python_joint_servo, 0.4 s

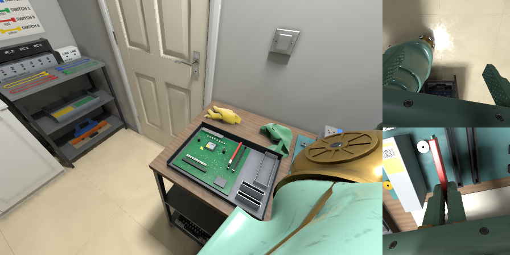R joints 48 141 -109 98 -57 49 -8, -49 -664 162, 0 -1 -100, -97 -24 1, 6. L joints 53 127 -63 127 127 -80 -64, 222 520 218, 1 0 -100, 100 0 1, 110. Torso joints 345. Base. Head -43 43. Camera 124 -57 566, 53 -50 -68, -68 -73 0
right.servo_j([0.832, 2.469, -1.905, 1.718, -0.998, 0.857, -0.137])
right.gripper.move(0.006)
left.servo_j([0.924, 2.215, -1.099, 2.218, 2.217, -1.391, -1.110])
left.gripper.move(0.110)
torso.move(0.345)
base.move(0.000, 0.000, 0.000)
head.move(-0.752, 0.749)

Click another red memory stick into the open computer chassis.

right.servo_j([0.657, 2.417, -1.704, 1.874, -0.999, 0.757, 0.139])
right.gripper.move(0.000)
left.servo_j([0.924, 2.215, -1.100, 2.217, 2.217, -1.391, -1.111])
